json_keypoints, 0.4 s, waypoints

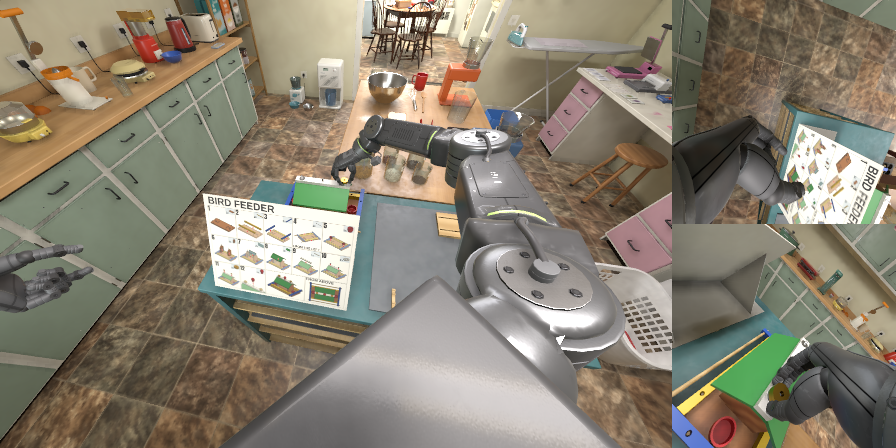R 583 -403 172, 0 0 -100, 62 78 0, 20, tips 12 19 105, 20 49 106, 6 54 105, -8 34 55, -18 33 50. L 505 202 356, 22 -89 -40, 2 -41 91, 25, tips 13 -13 105, 13 -66 106, 6 -37 62, -8 -34 56, -18 -33 50. Base. Head -35 52. Camera 116 -43 685, 50 -35 -79, -57 -82 0
{"right": {"points": [583.4, -402.9, 291.9, 570.6, -418.3, 172.0, 595.2, -387.4, 171.9], "thumb": [12.1, 19.5, 104.9], "index": [20.5, 49.2, 105.8], "middle": [5.5, 54.0, 105.5], "ring": [-8.0, 33.9, 55.1], "little": [-17.7, 32.5, 49.8]}, "left": {"points": [478.4, 308.5, 403.5, 505.2, 192.5, 376.3, 504.4, 210.9, 334.9], "thumb": [12.9, -13.1, 104.5], "index": [12.9, -65.5, 105.7], "middle": [5.5, -36.6, 62.4], "ring": [-8.4, -33.8, 55.6], "little": [-17.6, -33.2, 49.9]}, "base": [0.0, 0.0, 0.000], "head": [-0.611, 0.906]}

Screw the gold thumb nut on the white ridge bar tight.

{"right": {"points": [585.0, -404.2, 290.6, 573.7, -408.9, 170.7, 594.7, -400.3, 170.5], "thumb": [13.7, 34.6, 101.4], "index": [18.9, 43.2, 103.5], "middle": [5.5, 47.1, 103.4], "ring": [-8.0, 33.9, 52.1], "little": [-17.2, 32.5, 47.4]}, "left": {"points": [477.8, 308.4, 403.5, 504.6, 192.5, 376.2, 503.9, 210.9, 334.7], "thumb": [13.0, -13.0, 104.5], "index": [12.9, -65.6, 105.7], "middle": [5.5, -36.5, 62.5], "ring": [-8.4, -33.8, 55.0], "little": [-17.5, -33.2, 49.9]}, "head": [-0.608, 0.907]}
